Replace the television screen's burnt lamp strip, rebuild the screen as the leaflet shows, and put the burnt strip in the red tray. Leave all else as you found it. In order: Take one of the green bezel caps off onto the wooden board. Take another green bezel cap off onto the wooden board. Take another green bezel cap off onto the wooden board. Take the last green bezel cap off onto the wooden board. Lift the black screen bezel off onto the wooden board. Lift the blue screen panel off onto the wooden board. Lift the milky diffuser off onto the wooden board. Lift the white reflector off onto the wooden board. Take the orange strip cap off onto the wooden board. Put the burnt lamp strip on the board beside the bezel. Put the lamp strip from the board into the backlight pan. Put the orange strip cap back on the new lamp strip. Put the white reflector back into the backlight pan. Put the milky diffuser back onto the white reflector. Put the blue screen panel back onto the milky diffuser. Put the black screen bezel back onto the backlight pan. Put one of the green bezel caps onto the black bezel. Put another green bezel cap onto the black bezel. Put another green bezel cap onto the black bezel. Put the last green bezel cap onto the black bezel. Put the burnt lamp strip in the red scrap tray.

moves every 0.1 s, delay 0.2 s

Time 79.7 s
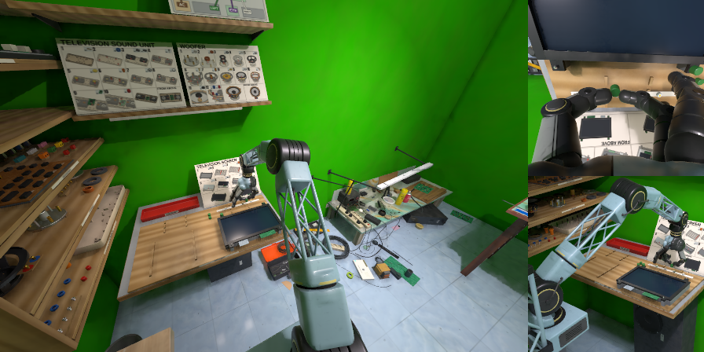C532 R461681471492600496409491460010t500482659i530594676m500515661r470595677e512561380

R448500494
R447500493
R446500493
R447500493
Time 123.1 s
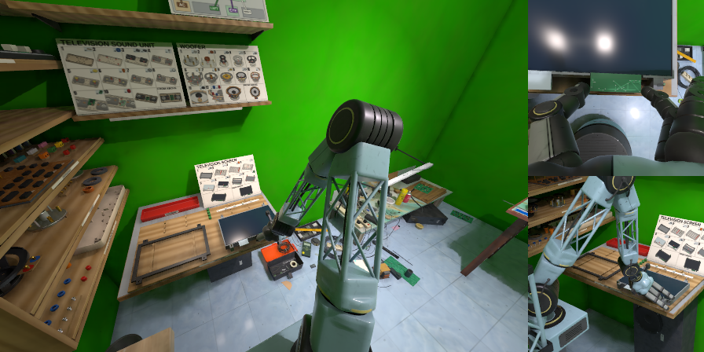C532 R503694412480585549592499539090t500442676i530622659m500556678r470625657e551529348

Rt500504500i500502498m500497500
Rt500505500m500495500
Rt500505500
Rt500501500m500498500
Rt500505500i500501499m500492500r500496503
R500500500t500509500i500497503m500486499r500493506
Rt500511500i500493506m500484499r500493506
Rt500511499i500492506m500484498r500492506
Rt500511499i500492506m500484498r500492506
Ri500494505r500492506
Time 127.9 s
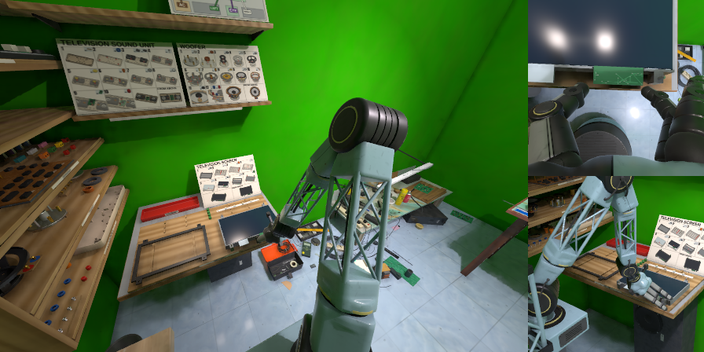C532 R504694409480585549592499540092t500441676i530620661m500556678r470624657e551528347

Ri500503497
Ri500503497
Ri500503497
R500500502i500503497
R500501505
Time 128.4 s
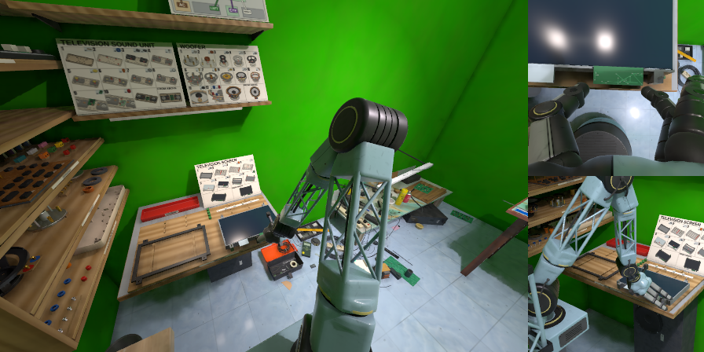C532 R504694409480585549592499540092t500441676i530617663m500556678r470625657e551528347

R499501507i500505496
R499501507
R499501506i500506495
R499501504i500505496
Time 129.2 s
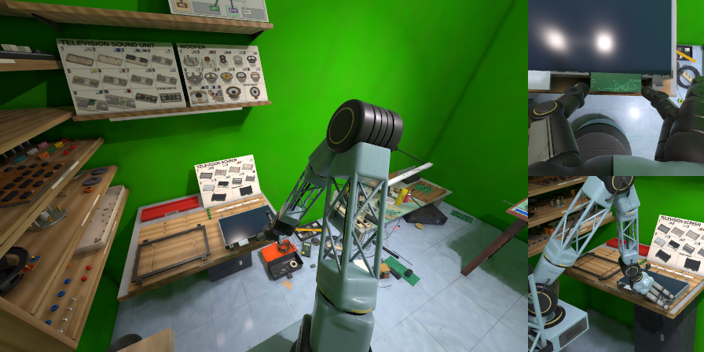C532 R503694412480585549592499539091t500441676i530623659m500555678r470625657e551529349

R500500501
Rm500502500
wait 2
Rt500502500m500498500
Rt500504500m500495500
Rt500504500
Rm500501500
Rt500501500i500499501m500495500r500499501
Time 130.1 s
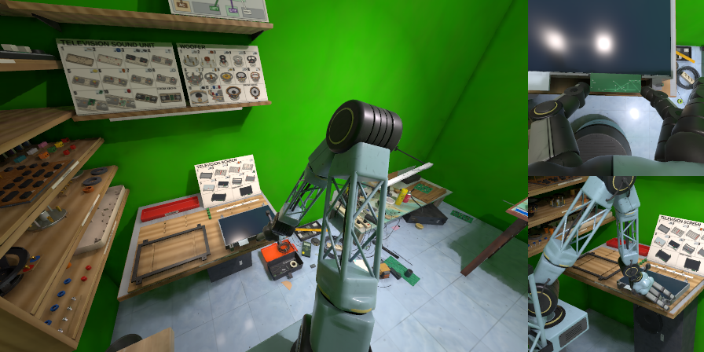C532 R503694412481585550592498539088t500443676i530624657m500554678r470625657e551529349

Rt500505500i500494505m500488500r500496503
Rt500509500i500493506m500482499r500492507
Ri500492506m500484499r500493506
Rt500511499i500492506m500484498r500492506
Ri500492506r500492506
Ri500492505r500492505
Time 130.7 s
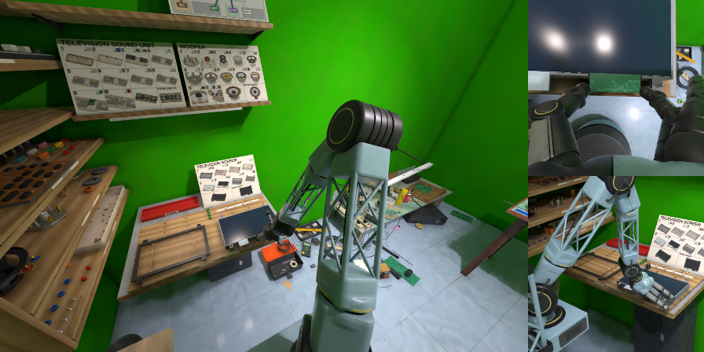C532 R503694412480585550592498539085t500443676i530618663m500551678r470619662e551529349

R500499500i500492505r500492505
Ri500492505r500493505
Ri500492505r500492504
R500498500i500492504r500496502
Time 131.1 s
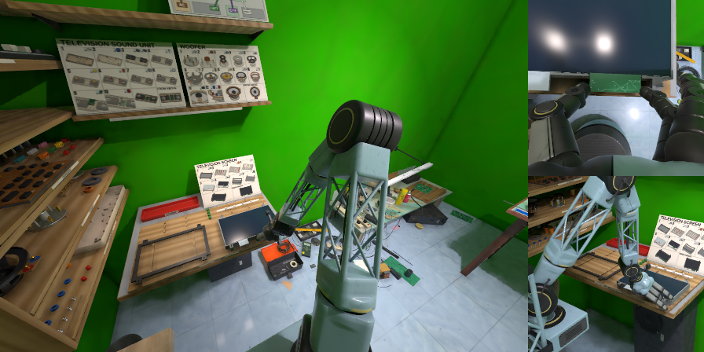C532 R503694412480585550592498539085t500444676i530608669m500552678r470608670e551529349

R500496500
R501495498i500496502r500497501
R502496496i500496502r500496502
R502498494
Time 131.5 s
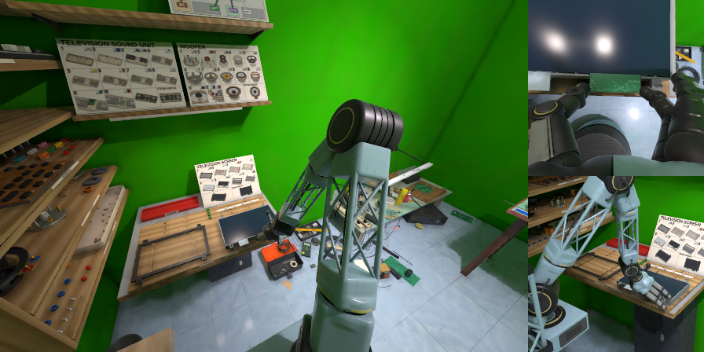C532 R503693412480585550592498539085t500444676i530598675m500552678r470602673e551528347

R502499493r500496502
R502500495
R502500497
hold
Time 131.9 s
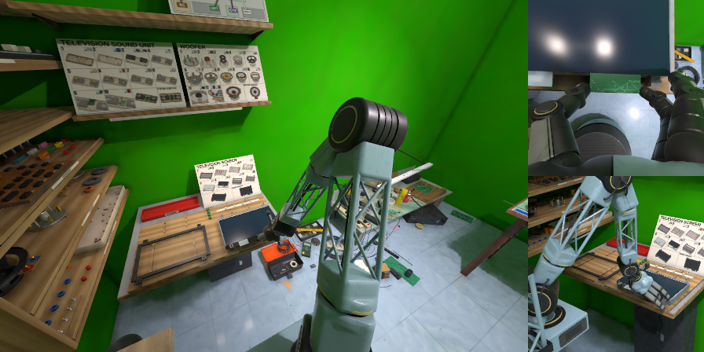C532 R504693410480585550592498539085t500444676i530595677m500552678r470598675e551527346

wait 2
R500500500t500507500m500489499r500499500
Rt500502500m500498500r500499500
Rt500499500m500501500r500501500
Rr500501500
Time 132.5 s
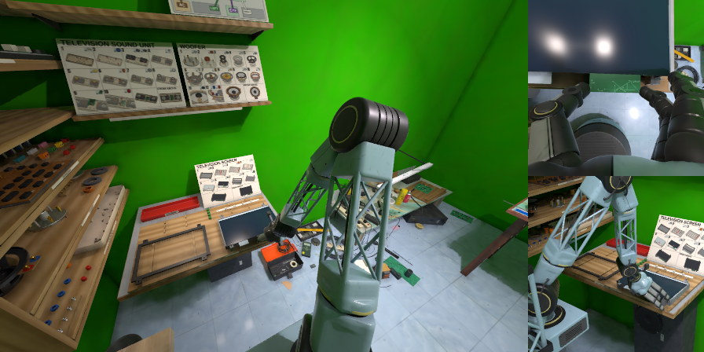C532 R504693409481585550592498539087t500442676i530594677m500553678r470595676e551528346

Rt500499500m500501500
Rt500499500
Rt500498500m500502500
hold
Rm500501500
Rt500494500i500515492m500504500r500514492
Rt500491500i500519489m500507500r500517490
Rt500489500i500527482m500504500r500526482
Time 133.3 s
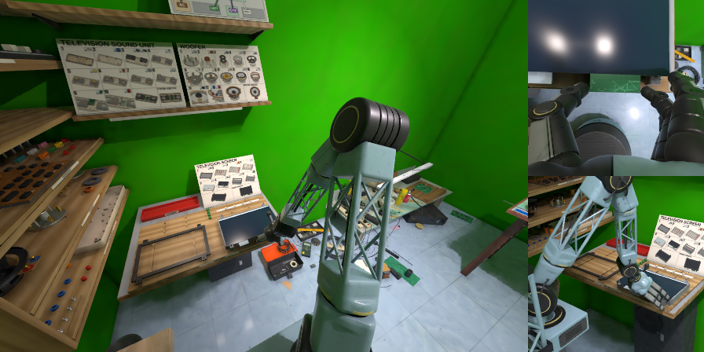C532 R504693409480585550592498540091t500440676i530594677m500555678r470596676e552528346

R499500502t500496500m500501500
R498500503t500503500
R497500504
R498500504500499500500t500500499m500498500
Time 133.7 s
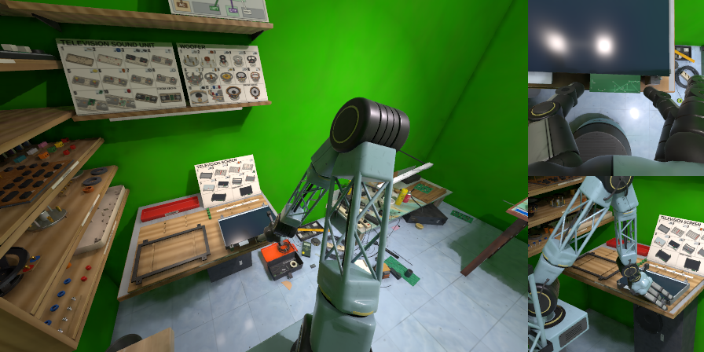C532 R504693410480585550592498540106t500431676i530621660m500560678r470621660e552528346

Rt500501500i500499501m500493500r500498502
Rt500502500i500500499m500500501r500500499
Rt500505500m500502500
Ri500502498r500501499
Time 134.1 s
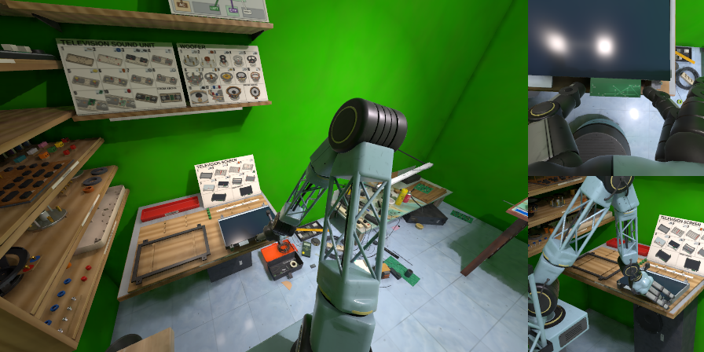C532 R503693411480585549591498540099t500434676i530624658m500556678r470624658e551528347

Ri500505496
hold
Ri500503497
R500501500
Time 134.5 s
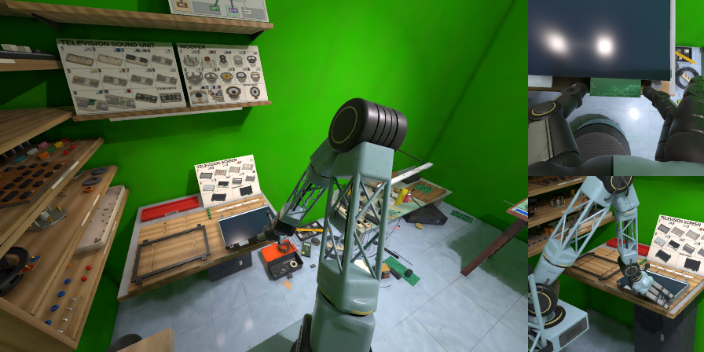C532 R503693411480585549591498540097t500438676i530623658m500558678r470625657e551528347

hold
hold
R500500500m500499500
Rt500504500m500496500
Rt500505500m500495500
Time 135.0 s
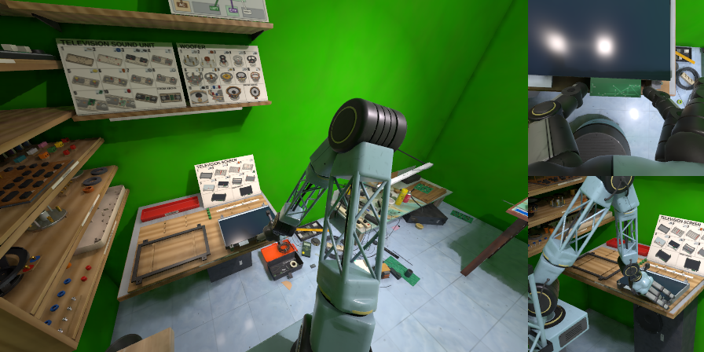C532 R503693411480585549591498540097t500438676i530625657m500558678r470624657e551528347

Rm500495500
Rt500503500m500495500
Rt500502500m500499500
Rt500503500
Rt500505500i500498502m500489499r500499501
Rt500516499i500493506m500472496r500493506
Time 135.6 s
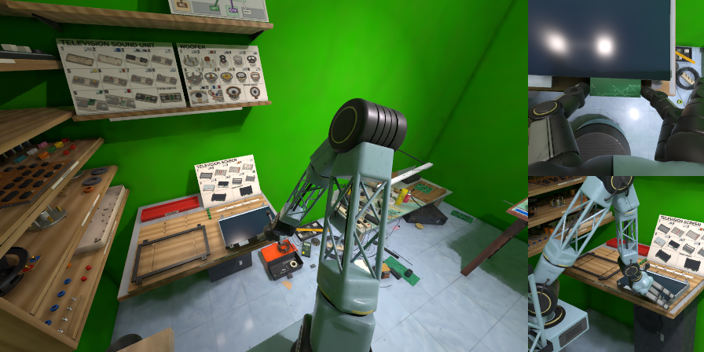C532 R503693411480585549591498540088t500443676i530625657m500554678r470624657e551528347

Rt500526497i500493506m500457491
Rt500528496i500492506m500458490r500492506
Rt500531495i500492506m500456489r500492506
R500497500i500492506r500492506
R500494501499500500500i500492505r500492505
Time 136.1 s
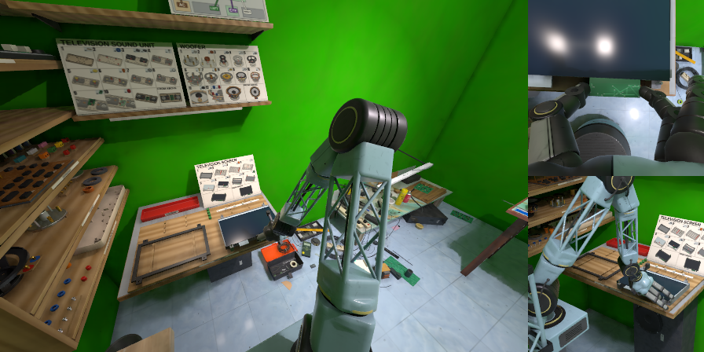C532 R503693411480585549592498540083t500444676i530618663m500550678r470617663e552528347

R500487502497500499500i500492505r500492505
R500480503494500497500i500492505r500492505
R499479503493500497500i500492505r500492505
R498483503494500497500i500492504r500493504
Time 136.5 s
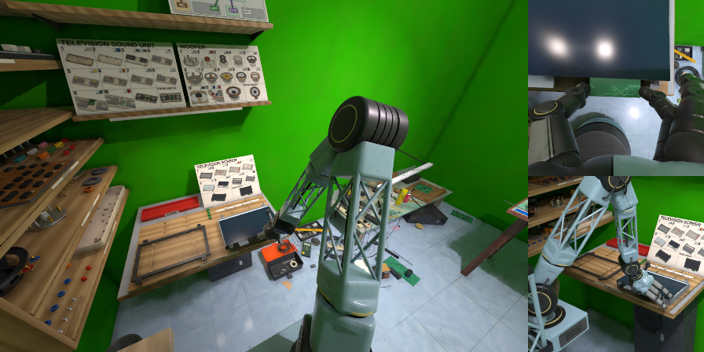C532 R503690411481586547592499540083t500444676i530607670m500550678r470606670e546523341

R499488503495500498500
R499489503496500498500
R499489502496500498500i500496501r500498501
R498490502495500498500
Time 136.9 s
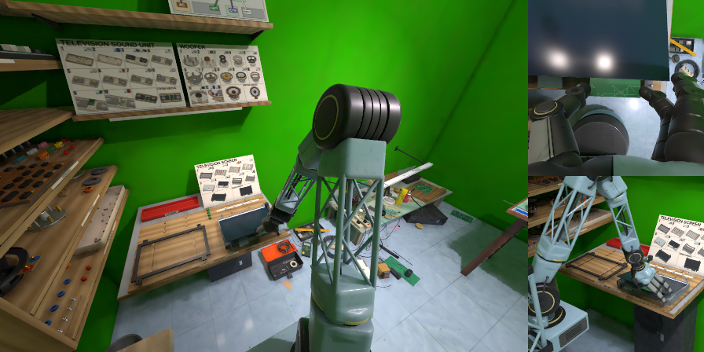C532 R503683413484591539591499540083t500444676i530598675m500551678r470599675e534518334

R499490502495500498500
R499489503495500498500
R498487503494500497500
R497486504494500497500e479498492
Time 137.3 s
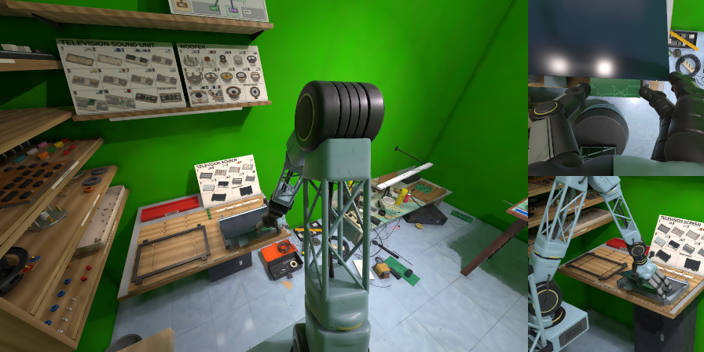C532 R503680413486593534591499541083t500444676i530594676m500551678r470598675e526517330

R497486504493500497500e486499494
R498486505493500497500e491500497
R497484507491500496500e491501500
R495477511487500495500e487504505
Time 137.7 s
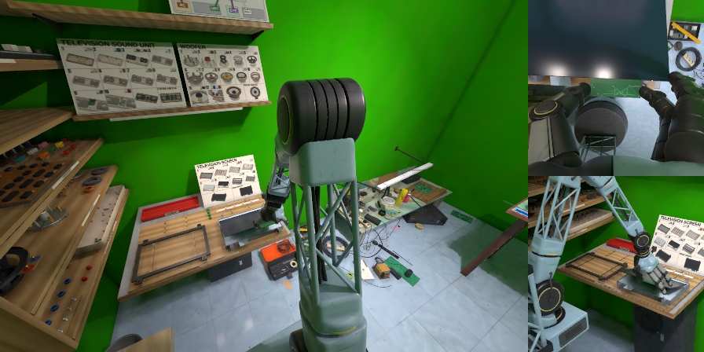C532 R502674415491596525591498541083t500444676i530594676m500550678r470598676e516516327

R493472516484500493500e484508512
R491470521482499492500e482513520
R490471523482500492500
R490473525483500493500
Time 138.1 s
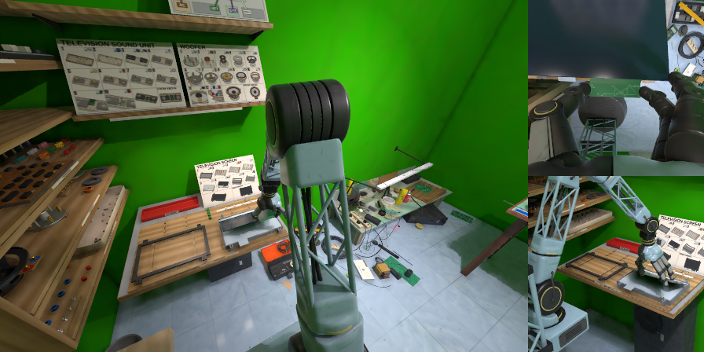C532 R500665419498600509591498541083t500444676i530594676m500550678r470597676e512517328

R489475525485500494500
R488477527488500495500
R487479528491500497500
R487481530495499498500
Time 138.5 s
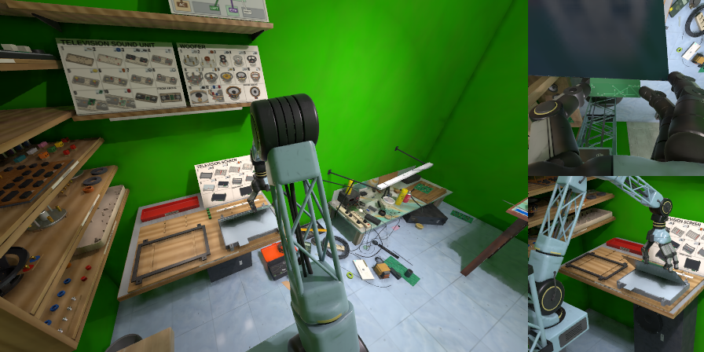C532 R496653428509599486591498541083t500444676i530594676m500550678r470597676e505525340

R487483531
R487486530
R487489528500500501500
R488492526
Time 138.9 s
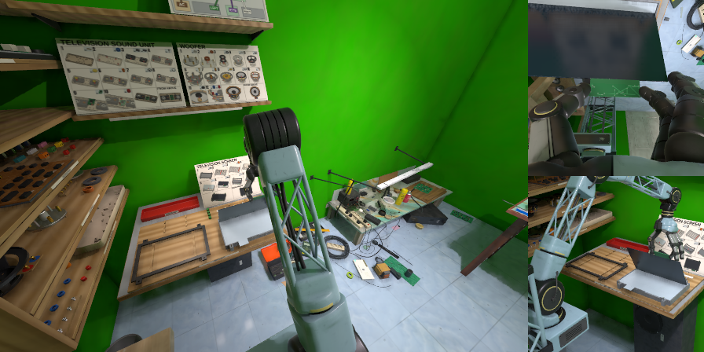C532 R491645440513597477591498542083t500444676i530594676m500551678r470597676e500533350

R489493523
R490495520
R491496516
R493495512
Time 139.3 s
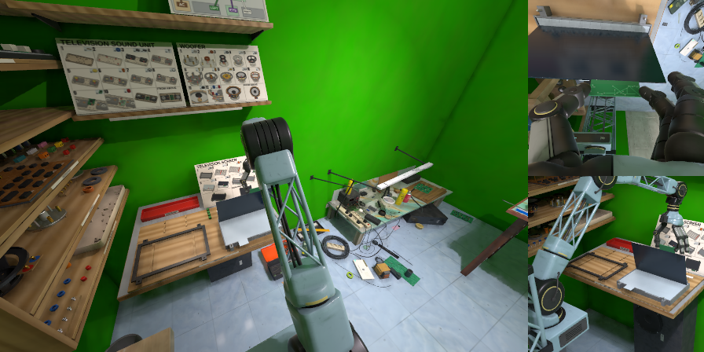C532 R485641451513596477591498542083t500444676i530594676m500551678r470597676e498541358

R495492508
R497488505
R497484502
R493480497
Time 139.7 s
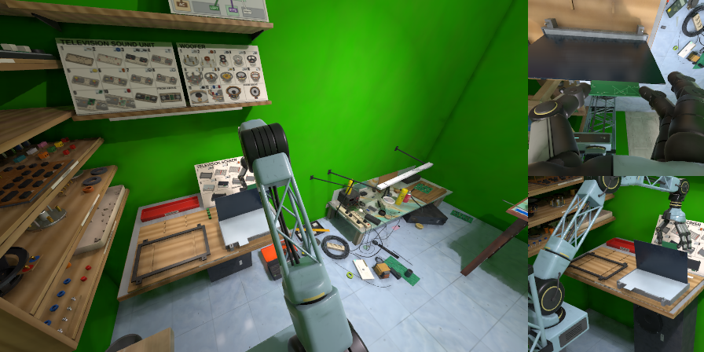C532 R482638457513597477591498542083t500444676i530594676m500550678r470597676e496545362

R486479494
R476483489
R466489486
R455495481
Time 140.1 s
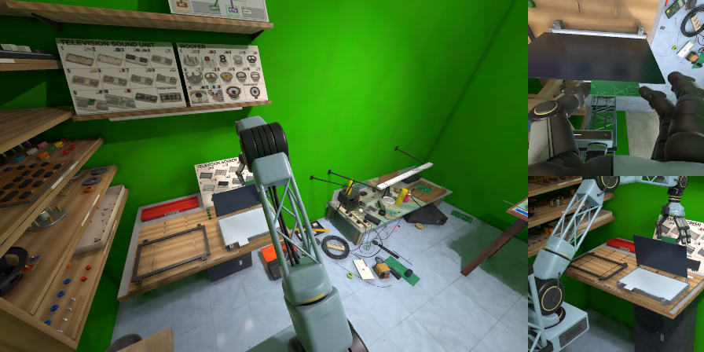C532 R479632456513597478591498542083t500444676i530594676m500551678r470597676e495544361

R449498479
R448499478
R449499478
R449499477
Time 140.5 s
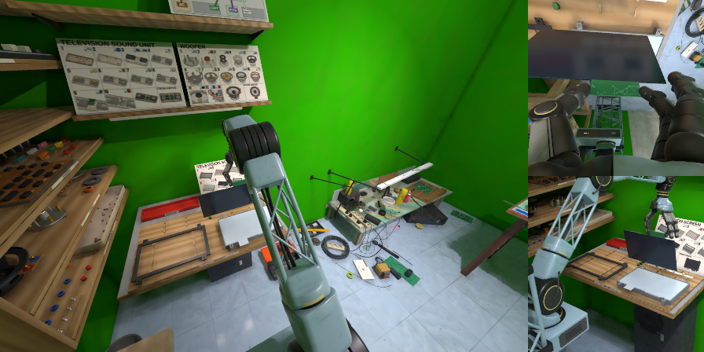C532 R459629448513597478591497542083t500444676i530594676m500551678r470597676e487542355

R449498476
R449497477500501502500
R449496477
R449496477
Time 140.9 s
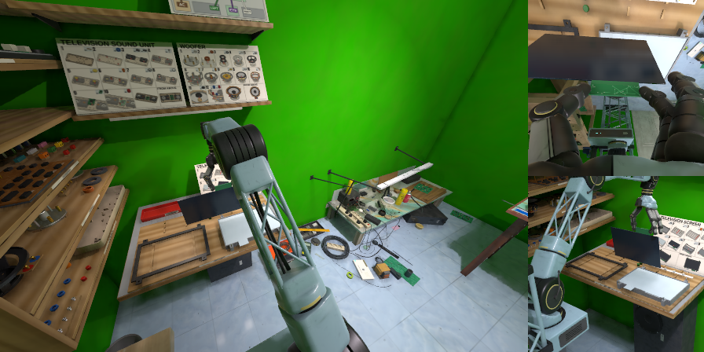C532 R440629439513597478591497542083t500444676i530594676m500550678r470597676e480543351

R448497476
R448498476
R448499477
R449499479
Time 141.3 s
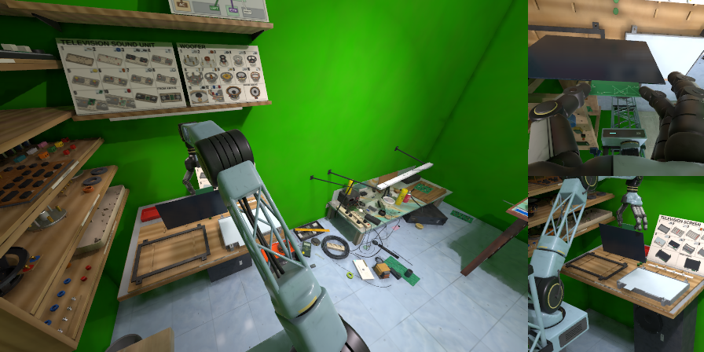C532 R418628429512597478591498541083t500444676i530594676m500550678r470597676e471546348

R453502480499500501500
R461507483
R470512487
R480515491
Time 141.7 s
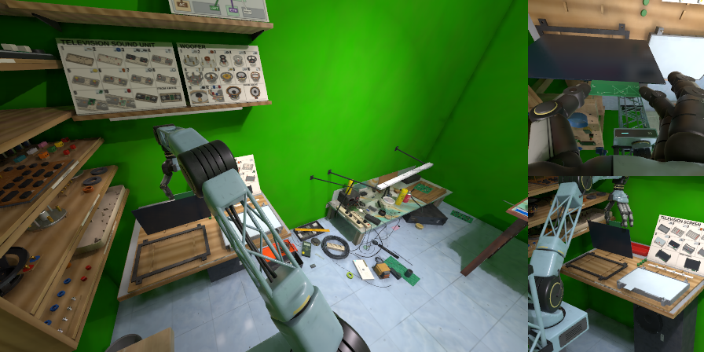C532 R396628420512597478591498541083t500444676i530594676m500550678r470597676e461552346

R488515495
R495511497
R497506499
hold
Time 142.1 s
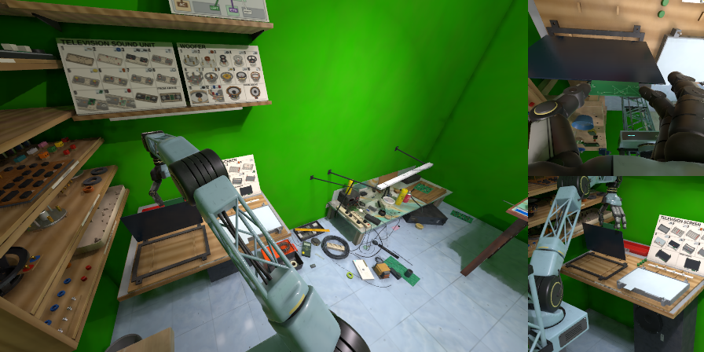C532 R387635415513597477591498541083t500444676i530594676m500550678r470597676e456558346

R500499500
hold
hold
hold
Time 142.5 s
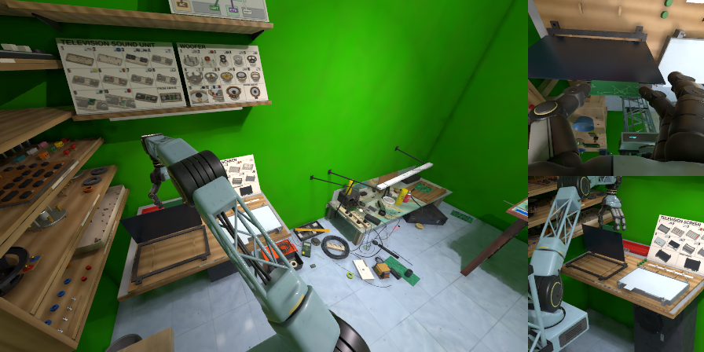C532 R386637415512597477591498541083t500444676i530594676m500550678r470597676e455558346

hold
hold
hold
R502501499
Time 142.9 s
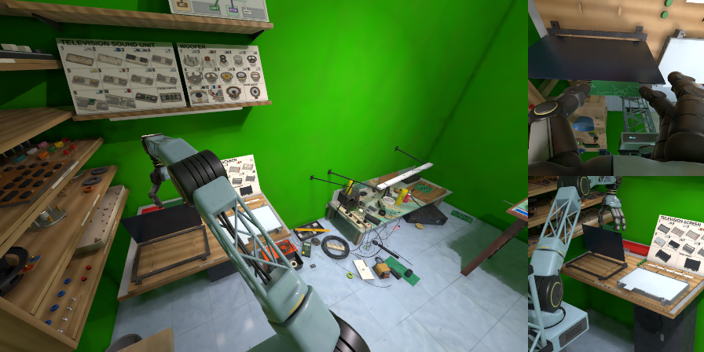C532 R386637415512597477591498541083t500444676i530594676m500550678r470597676e455558346

R503503499
R503507500
R503510500
R503510497
R504507493
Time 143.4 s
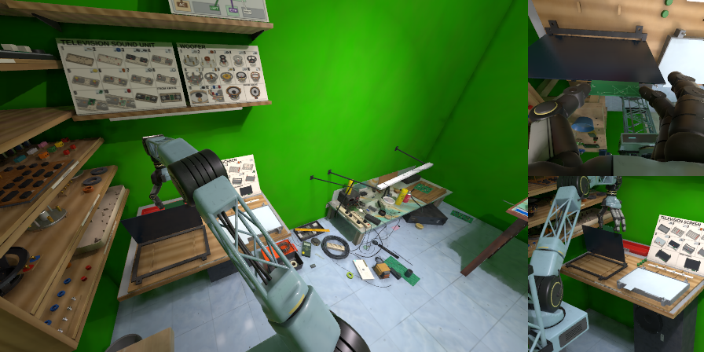C532 R387639415512597477591498541083t500444676i530594676m500551678r470597676e455557346

R505505488
R507505484
R509504480
R510504478
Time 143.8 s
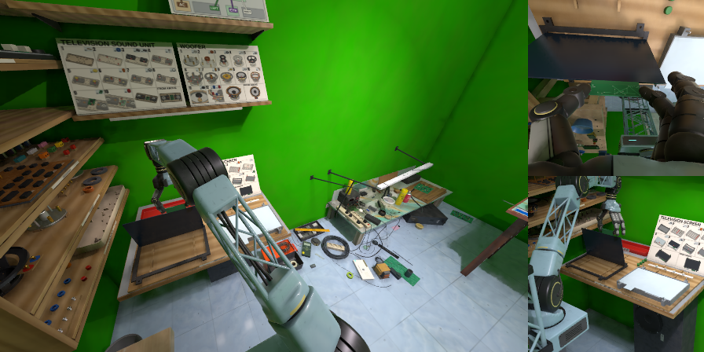C532 R389643411512597477591498541083t500444676i530594676m500551678r470597676e457553342

R511505476
R511506473
R512509472
R513512472
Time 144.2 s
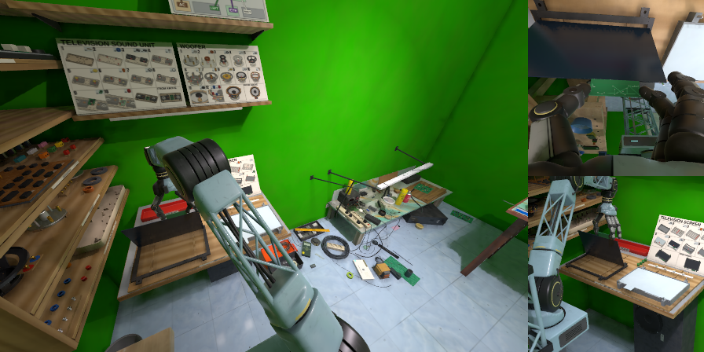C532 R392645403511597477591499541083t500444676i530594676m500551678r470597676e460546337

R514516472501500500500
R514519472502500501500
R514521473506500503500e514480480
R513521475510500505500e516477475
